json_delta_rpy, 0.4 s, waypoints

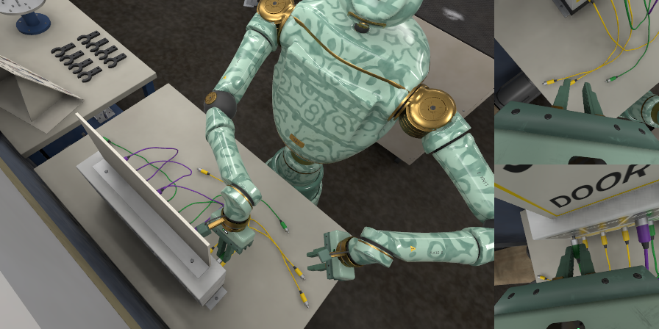R 576 95 175, 41 19 -89, 1 -98 -20, 13. L 420 276 166, 27 -32 -91, -76 -65 1, 24. Base. Camera 715 209 982, -41 -28 -87, -69 72 9

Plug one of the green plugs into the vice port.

{"right": {"position": {"x": 16.7, "y": -0.2, "z": 0.0}, "rotation": {"roll": 0.1, "pitch": -0.2, "yaw": 0.0}, "grip": 0.00}, "left": {"position": {"x": 0.3, "y": 0.2, "z": -0.2}}, "base": {"forward": -0.3, "left": -0.1, "turn_left": 0.0}}
